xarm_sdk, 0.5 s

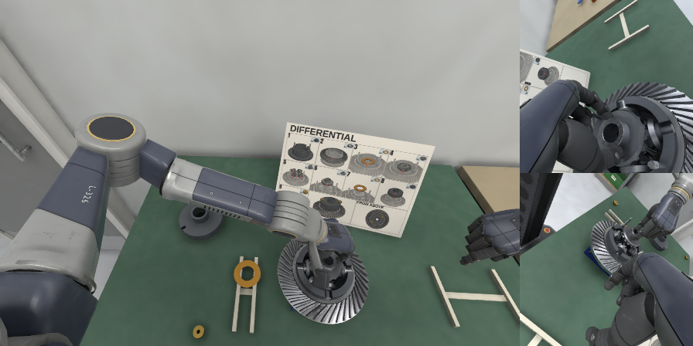R 340 -451 216, 0 0 -100, -18 98 0, 35, tips 15 12 124, 15 81 126, 7 44 74, -10 40 66, -21 40 59. L 349 -147 154, 0 0 -100, -26 97 0, 20, tips 15 -22 124, 20 -70 126, 7 -45 63, -10 -43 56, -22 -42 51. Base. Camera 113 2 711, 67 4 -74, 5 -100 0
right.set_servo_cartesian([339.9, -451.4, 216.3, 179.8, 0.0, -169.9])
right.set_gripper_position(312)
right.move_thumb(15.3, 12.1, 124.4)
right.move_index(15.4, 81.1, 125.7)
right.move_middle(6.6, 43.5, 74.1)
right.move_ring(-10.3, 40.3, 65.6)
right.move_little(-21.2, 39.5, 59.0)
left.set_servo_cartesian([348.5, -146.7, 154.0, 179.8, -0.2, -164.9])
left.set_gripper_position(179)
left.move_thumb(14.8, -22.1, 124.0)
left.move_index(20.3, -69.9, 125.8)
left.move_middle(6.6, -44.7, 62.8)
left.move_ring(-9.8, -43.0, 55.6)
left.move_little(-22.1, -41.8, 50.9)
base.move(0.0, 0.0, 0.0)

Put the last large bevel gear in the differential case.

right.set_servo_cartesian([339.7, -451.4, 216.4, 179.8, 0.0, -169.9])
right.move_thumb(15.3, 11.4, 124.2)
right.move_index(15.4, 80.9, 125.7)
right.move_middle(6.6, 43.6, 73.8)
right.move_ring(-10.4, 40.2, 65.6)
right.move_little(-21.6, 39.5, 58.4)
left.set_servo_cartesian([350.6, -148.5, 149.2, 181.6, 1.4, -164.9])
left.set_gripper_position(47)
left.move_thumb(22.0, -53.2, 114.0)
left.move_index(19.9, -39.2, 113.5)
left.move_middle(6.6, -44.7, 62.7)
left.move_ring(-9.9, -43.3, 55.4)
left.move_little(-21.7, -41.5, 50.8)
base.move(-0.1, -0.2, 0.0)
